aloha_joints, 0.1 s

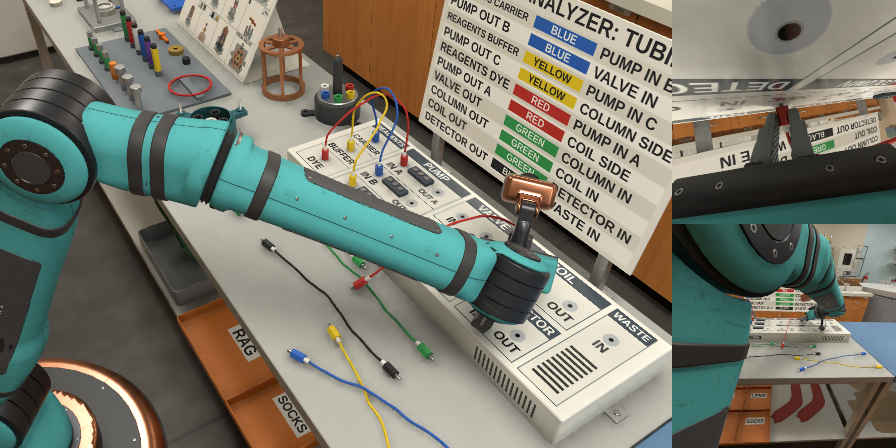R joints 45 21 92 65 64 -103, 785 -459 83, 75 40 -52, -47 88 0, 14. Camera 105 -848 769, 48 59 -65, 78 -63 0
[0.778, 0.368, 1.608, 1.137, 1.111, -1.795, 0.12]

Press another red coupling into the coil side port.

[0.776, 0.374, 1.615, 1.132, 1.104, -1.799, 0.00]
